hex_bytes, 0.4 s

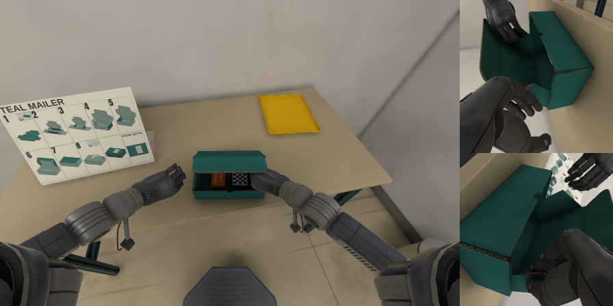R 103 530 345, 1 43 90, -100 -3 3, 0, tips 14 34 123, 21 45 124, 4 47 122, -12 54 120, -27 49 110. L -192 513 301, -8 56 82, -99 7 -15, 35, tips 15 -22 124, 21 -71 126, 4 -72 125, -13 -72 122, -28 -74 109. Base. Head 0 52. Camera 1491, 0 79 62, 100 0 0

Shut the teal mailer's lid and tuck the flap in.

800801805800800800FFF8008008008008008008008008008008008008008008003FF80087944ED704267177FF8628008017938017FF7998017FF794801800797801800800800800800
